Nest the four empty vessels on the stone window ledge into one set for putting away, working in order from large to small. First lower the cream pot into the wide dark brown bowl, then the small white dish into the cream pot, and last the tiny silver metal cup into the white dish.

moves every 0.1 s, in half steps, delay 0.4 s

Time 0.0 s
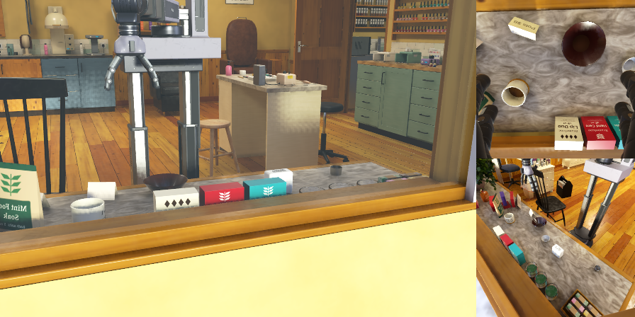C515 R417539618500600500594500535126t518426647i518574647m482574647r482426647e417477643

hold
R500502500
R500510500e500510500
R500520500e500520500
R500530500e500530500
R500540500e500538500
R500548500e500542500
R500554500e500544500
R500556500e500544500
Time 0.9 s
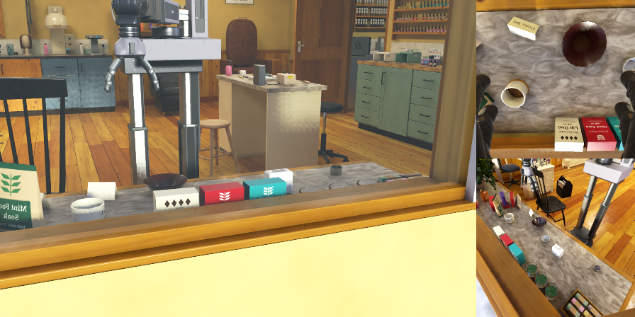C515 R417542618500600500594500535126t518426647i518574647m482574647r482426647e417481643

R500558500e500544500
R500560500e500544500
R500558500e500544500
R500556500e500542500
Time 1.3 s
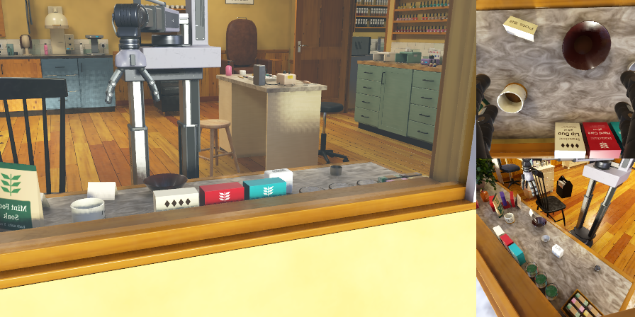C515 R417551618500600500594500535126t518426647i518574647m482574647r482426647e417491643

R500556500e500544500
R500556500e500544500
R500556500e500544500
R500558500e500544500
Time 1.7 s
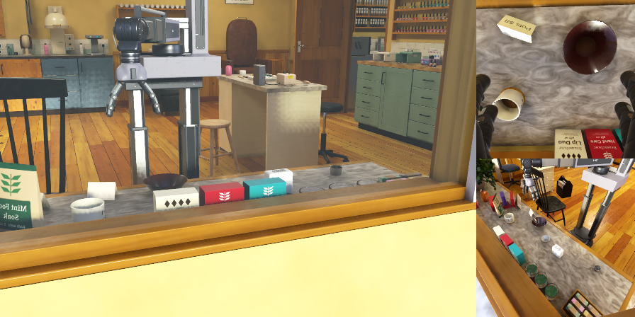C515 R417561618500600500594500535126t518426647i518574647m482574647r482426647e417501643

R500558500e500544500
R500560500e500544500
R500556500e500542500
R500556500e500544500
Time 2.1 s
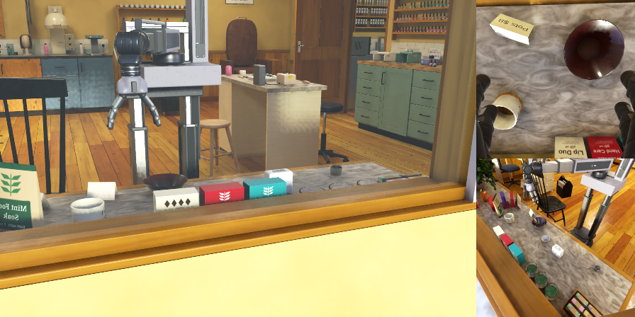C515 R417571618500600500594500535126t518426647i518574647m482574647r482426647e417511643

R500558500e500544500
R500556500e500544500
R500558500e500544500
R500556500e500544500
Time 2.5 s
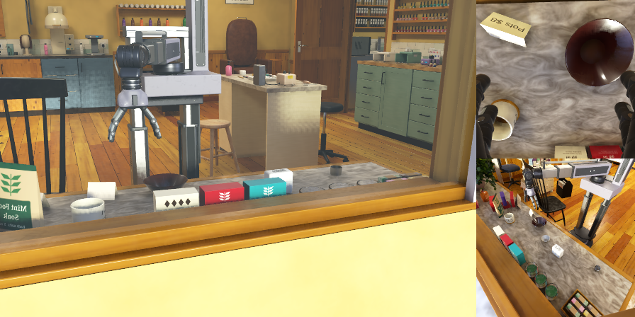C515 R417581618500600500594500535126t518426647i518574647m482574647r482426647e417521643

R500548500e500544500
R500538500e500538500
R500524500e500524500
hold
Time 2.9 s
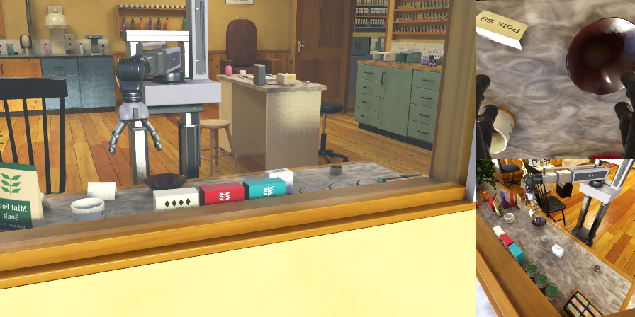C515 R417591618500600500594500535126t518426647i518574647m482574647r482426647e417531643

hold
hold
hold
R500500498
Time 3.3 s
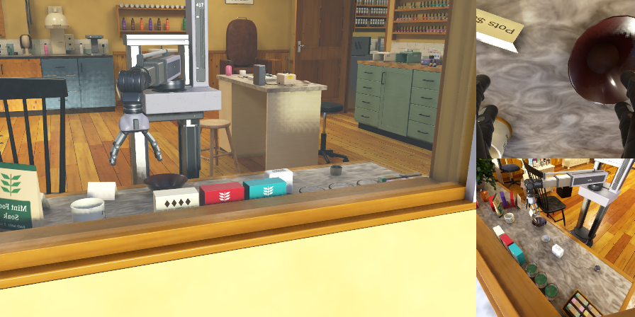C515 R417598618500600500594500535126t518426647i518574647m482574647r482426647e417537643

R498500490
R489500468500502500500
R477500433500504500500
R466500399500504500500
R455500374500506500500
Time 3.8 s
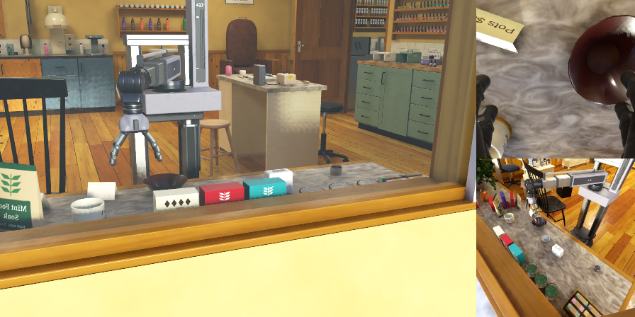C515 R417598617500600500594500535126t518426647i518574647m482574647r482426647e417537642

R445500362500506500500
R437500356500506500500
R439500368500506500500
R446500386498506500500
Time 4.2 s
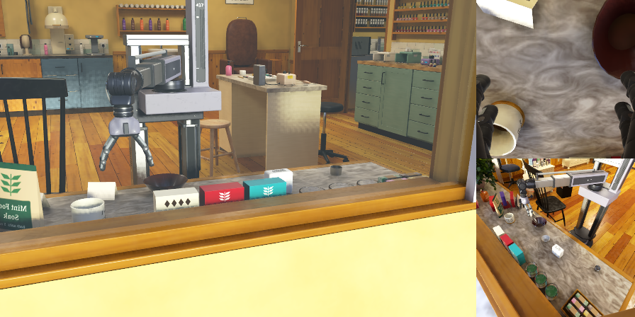C515 R410598597500600500595500532126t518426647i518574647m482574647r482426647e411537622

R455500410
R472500447498502502500
R489500478
R498500496500502500500
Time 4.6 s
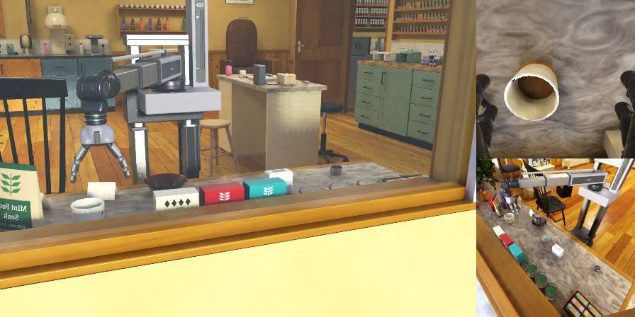C515 R397598568500600500596499528126t518426647i518574647m482574647r482426647e400537592

hold
hold
hold
R500506500e502506502
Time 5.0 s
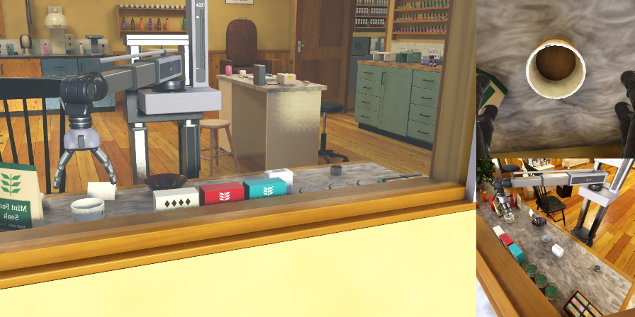C515 R393598560500600500596500526126t518426647i518574647m482574647r482426647e396537585

R500520500e500520500
R500538500e500534500
R500550500e500544500
R500558500e500546500
R500558500e500544500
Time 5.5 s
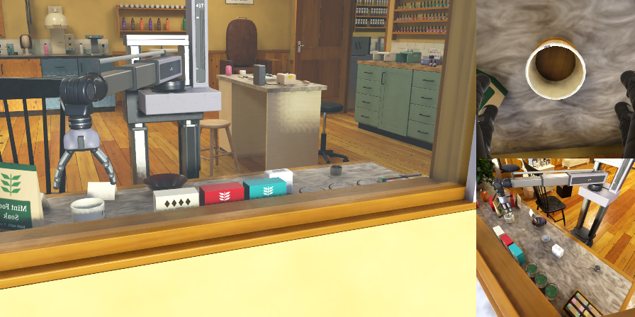C515 R393600561500600500597500526126t518426647i518574647m482574647r482426647e396538585

R500558500e500544500
R500556500e500544500
R500552500e500544500
R500542500e500542500
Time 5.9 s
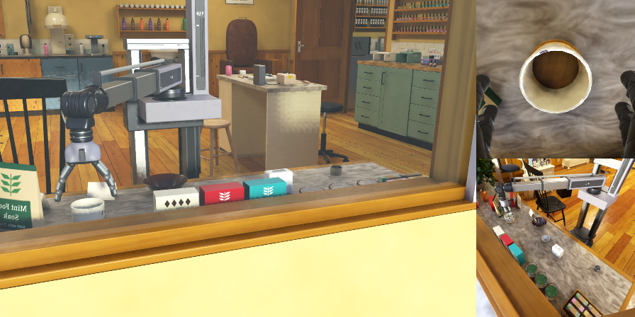C515 R393610561500600500597500526126t518426647i518574647m482574647r482426647e396548585

hold
R500504500
hold
hold
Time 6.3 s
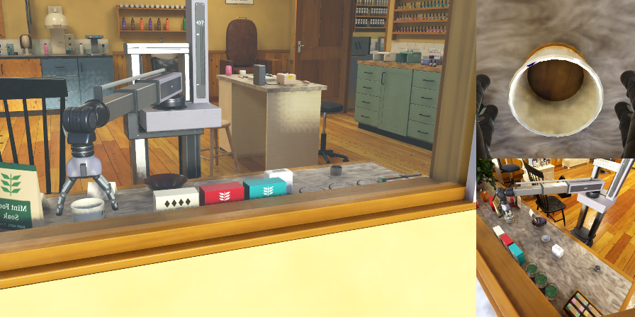C515 R393620561500600500597500526126t518426647i518574647m482574647r482426647e396558585

hold
Rt500505500i500495500m500495500r500505500
Rt500510500i500490500m500490500r500510500
Rt500511500i500489500m500489500r500511500
Rt500510500i500489500m500489500r500511500
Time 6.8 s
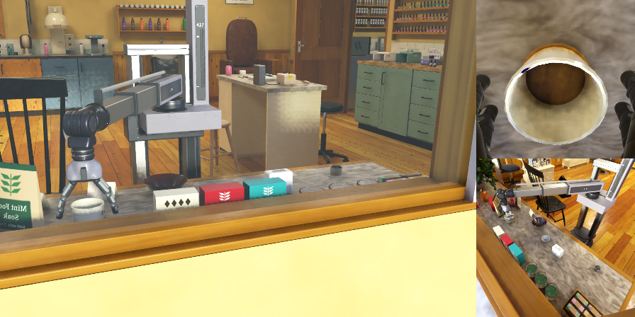C515 R393620561500600500597500526126t518426647i518573647m482573647r482427647e396558585

Rt500507500i500489500m500489500r500511500
Rt500505500i500489500m500489500r500511500
Rt500505500i500489500m500489500r500511500
Rt500506500i500489500m500489500r500511500
Rt500507500i500489500m500489500r500511500
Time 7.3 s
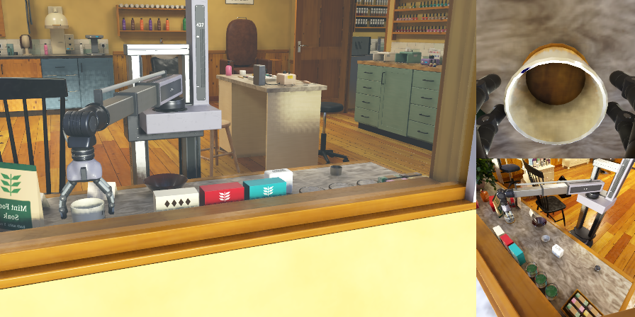C515 R393620561500600500597500526104t518440647i518559647m482559647r482440647e396558585

Rt500508500i500501500m500501500r500499500
Rt500509500
Rt500499500i500497500m500497500r500503500
Rt500505500i500482499m500482499r500515499
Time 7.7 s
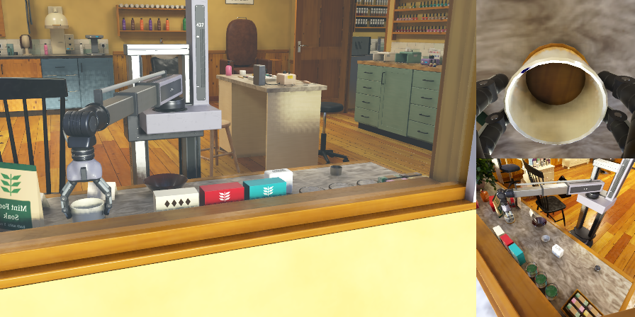C515 R393620561500600500597500526085t518447647i518548647m482547647r482452647e396558585

Rt500512499i500471496m500471496r500525497
Rt500518499i500469495m500469495r500530496
Rt500518498i500471495m500472495r500531495
hold
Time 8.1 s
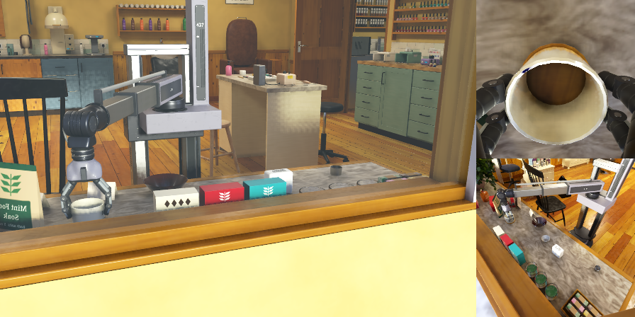C515 R393620561500600500597500526081t518451647i518548647m482548647r482452647e396558585

hold
R500498500
R500486500e500486500
R500470500e500470500
R500454500e502460500
R500442500e502456500
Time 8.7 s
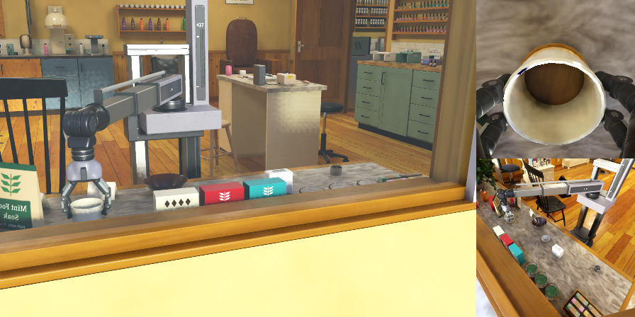C515 R393620560500600500597500526077t519452647i518545647m482545647r482453647e396558585

R500440500e502456500
R500442500e500456500
R500440500e500456500
R500444500e500456502
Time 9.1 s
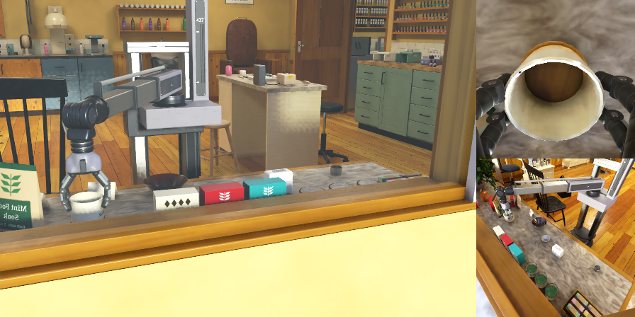C515 R393612560500600500597500526078t519452647i518545647m482544647r482453647e396550585

R500452500e500456502
R500468500e502470502
hold
hold
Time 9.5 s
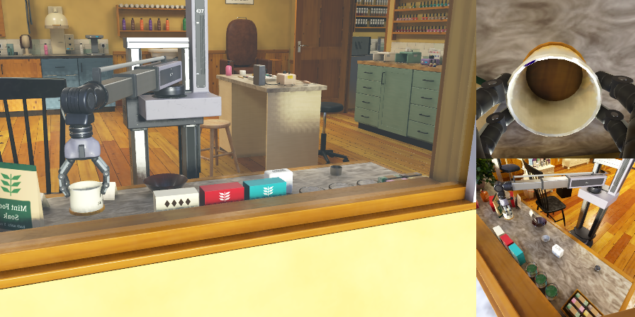C515 R393602560500600500597500526078t519451646i518545647m482545647r482452647e396540585

hold
hold
hold
R504500504
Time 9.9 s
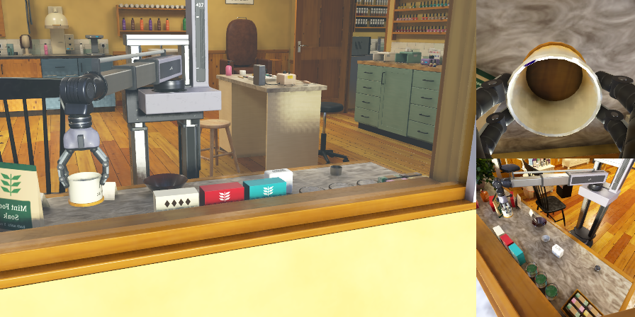C515 R393598560500600500597500526078t519451646i518545647m482545647r482452647e396536585

R519500521500498500500
R546500548500494500500
R571500579500492500500
R592500608500490500500
R605500630500488500500
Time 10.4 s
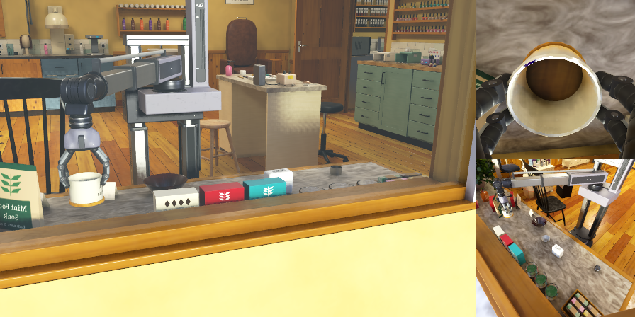C515 R395598562500600500596500527078t519451646i518545647m482545647r482452647e398536587

R605500644500486500500
R598500648500486500500
R588500645500486500500m501472495r501530496
R573500633502488500500
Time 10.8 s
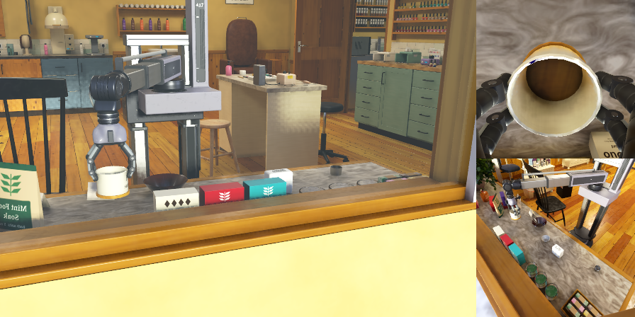C515 R414598584500600500594500534078t519451646i518545647m482545647r482452647e415536609

R556500610502490498500
R539500582500492498500
R522500547
hold
